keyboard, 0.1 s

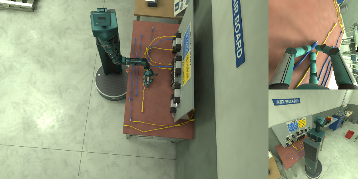R 194 2099 729, -8 61 -79, -89 -39 -22, 15, tips 0 -16 152, 14 8 153, -14 8 153. Base. Camera 2122, 3 95 30, 100 -3 0

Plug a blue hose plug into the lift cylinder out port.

-
